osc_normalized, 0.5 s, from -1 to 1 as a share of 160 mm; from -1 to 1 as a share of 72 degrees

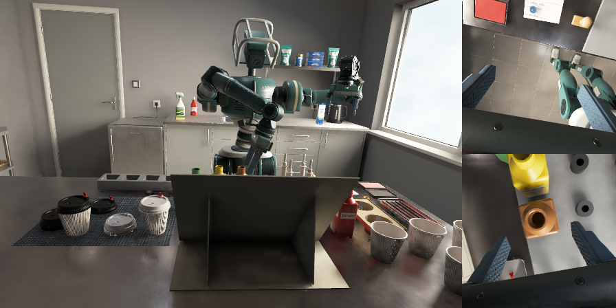R 549 -62 166, 0 -34 -94, -100 -1 0, 82. L 279 381 342, 0 0 -100, 0 -100 0, 110. Base. Camera 1462 -202 467, -96 8 -27, 7 100 5

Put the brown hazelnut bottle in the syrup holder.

[-0.006, -0.134, -0.356, -0.001, 0.000, -0.007, -0.49, 0.000, 0.000, 0.000, 0.000, 0.000, 0.000, -1.00, 0.000, 0.000, 0.000]
